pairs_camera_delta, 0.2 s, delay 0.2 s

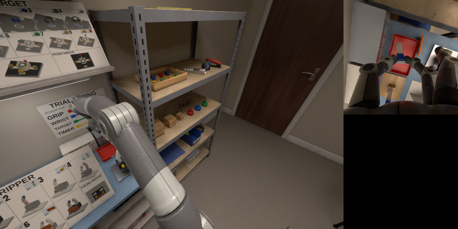R -413 128 888, 13 63 77, 84 35 -42, 14, tips 0 -20 175, 30 95 176, 0 17 177, -30 95 176. Base. Camera 772, 0 -81 -59

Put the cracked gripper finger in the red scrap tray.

position x=-4 y=+28 z=+13 rotation rx=-0.5 ry=-0.3 rz=+0.4 grip=-14 thumb thumb_x=+0 thumb_y=+8 thumb_z=-2 middle middle_x=+0 middle_y=-12 middle_z=-4 ring ring_x=+0 ring_y=+0 ring_z=+0 | base forward=+0 left=+0 turn_left=+0.0
